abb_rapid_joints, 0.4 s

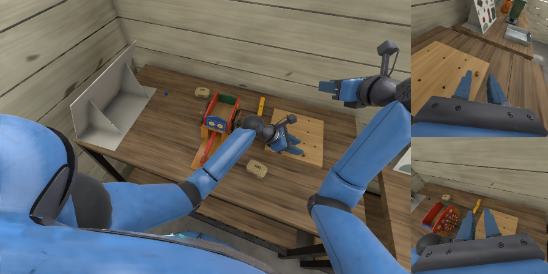R joints 5 38 121 30 -107 167, 637 -157 330, 71 42 -57, 51 -86 0, 24. L joints -25 22 90 43 -70 133, 571 -167 90, 25 -82 -51, -96 -30 0, 36. Torso joints 576. Base. Head 21 55. Camera 98 25 691, 53 21 -82, 36 -93 0
T_ROB_R: MoveAbsJ [5.0,37.6,121.2,30.1,-106.8,167.4], vmax, fine, tool0;
T_ROB_R: g_MoveTo 23.5;
T_ROB_L: MoveAbsJ [-24.6,22.0,90.3,43.1,-70.3,133.1], vmax, fine, tool0;
T_ROB_L: g_MoveTo 35.6;
Set_torso [575.9];
Set_base [0.0,0.0,0.0];
Set_head [21.1,55.1];

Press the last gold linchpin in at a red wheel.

T_ROB_R: MoveAbsJ [4.9,37.9,121.5,29.2,-107.1,167.5], vmax, fine, tool0;
T_ROB_L: MoveAbsJ [-25.3,25.1,84.1,45.1,-68.6,129.5], vmax, fine, tool0;
